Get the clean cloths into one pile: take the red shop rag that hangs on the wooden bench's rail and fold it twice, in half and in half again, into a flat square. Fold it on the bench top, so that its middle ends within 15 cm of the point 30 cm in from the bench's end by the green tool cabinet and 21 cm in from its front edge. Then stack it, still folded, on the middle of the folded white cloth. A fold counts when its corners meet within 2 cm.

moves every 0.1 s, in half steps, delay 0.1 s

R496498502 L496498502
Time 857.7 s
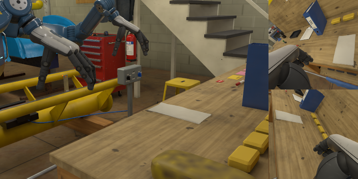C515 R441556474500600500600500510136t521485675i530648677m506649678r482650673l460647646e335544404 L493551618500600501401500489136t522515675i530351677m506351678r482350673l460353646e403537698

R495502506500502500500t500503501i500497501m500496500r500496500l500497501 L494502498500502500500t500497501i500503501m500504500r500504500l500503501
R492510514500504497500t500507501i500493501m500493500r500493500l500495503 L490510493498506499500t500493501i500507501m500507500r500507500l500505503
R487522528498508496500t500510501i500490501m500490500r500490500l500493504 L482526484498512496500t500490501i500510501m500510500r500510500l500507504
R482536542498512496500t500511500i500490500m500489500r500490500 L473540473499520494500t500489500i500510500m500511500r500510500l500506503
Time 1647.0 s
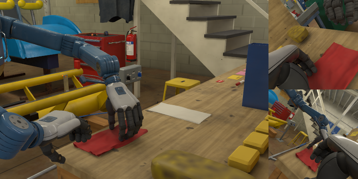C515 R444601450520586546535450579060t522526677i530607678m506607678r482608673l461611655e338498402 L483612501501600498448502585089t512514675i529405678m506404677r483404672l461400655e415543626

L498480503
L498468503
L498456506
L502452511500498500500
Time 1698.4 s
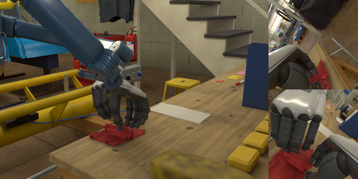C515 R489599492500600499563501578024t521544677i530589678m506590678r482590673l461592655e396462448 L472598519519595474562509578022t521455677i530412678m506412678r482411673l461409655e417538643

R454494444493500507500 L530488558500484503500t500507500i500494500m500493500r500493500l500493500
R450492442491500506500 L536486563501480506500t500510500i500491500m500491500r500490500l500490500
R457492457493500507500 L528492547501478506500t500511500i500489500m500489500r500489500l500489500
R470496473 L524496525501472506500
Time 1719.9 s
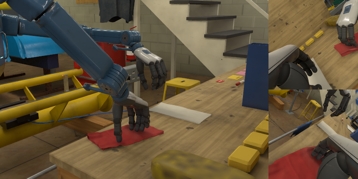C515 R491612503501600501549499587091t522510676i530622679m506622678r482623673l461625655e405474451 L517586579512598486435518574039t521464677i530403678m506404678r482403673l461401655e410531685

R507504490500520500500t499499501
R507504490500520500500
R507504487500522500500t499500501
R508504489500522497500
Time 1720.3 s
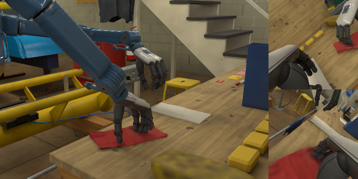C515 R493612501500600501562499579091t521510677i530622679m506622678r482623673l461625655e404473451 L517586579512598486435518574039t521464677i530403678m506404678r482403673l461401655e410531685

R508504489500520497500
R508504489501520498500t499500500
R508504489501520498500t500503500m500499500r500497500l500498500
R508504489498520499500t500507500i499498500m500498500r500495500l500495500
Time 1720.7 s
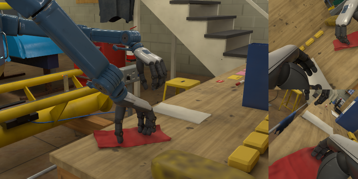C515 R496612498501600501574499568091t522509677i530622679m506622678r482623673l461625655e404472451 L517586579512598486435518574039t521464677i530403678m506404678r482403673l461401655e410531685

R507504490498518499500t500511500i499496500m500497500
R504504495501512498500r500497500l500497499
R500504497501504498500t500506500m500497500r500497500l500498499
Ri500498500m500497500r500496500l500497500
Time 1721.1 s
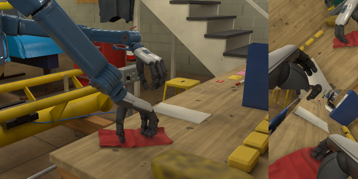C515 R498612496500600501581499559082t522516677i529619679m506619678r482618673l461619655e404470452 L517586579512598486435518574039t521464677i530403678m506404678r482403673l461401655e410531685

Rt500502500r500496500l500497500
Rr500497500 L499498502
Rt499501500m500498500r500498500l500498500
Rt498495500i500504500m500505500r500510500l503497501 L497498500
Rl503497501
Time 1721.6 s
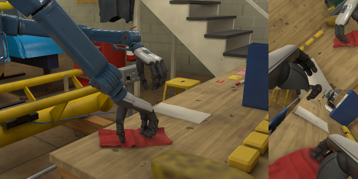C515 R498612496501600500581499559080t522516677i529618678m506617678r482613673l461616655e404470452 L517586579512598486435518574039t521464677i530403678m506404678r482403673l461401655e410531685

Rr500510500
Rl501500501
Rl500501500
Rl500502500
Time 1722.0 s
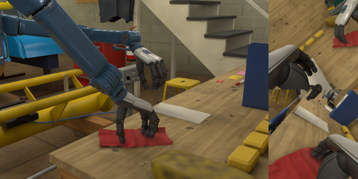C515 R498612497501600500581499559087t521513677i529621678m506621677r482625673l464614656e404470452 L517586579512598486435518574039t521464677i530403678m506404678r482403673l461401655e410531685

Rl499504500
Rl500502500
Rl500503500
Rl499503500
Rl499503500
Rl499503500
Rl499504499
R497504500501502498500l499505499
R496504499501508498500t500498500l499505499
R496504499501516498500l500502500
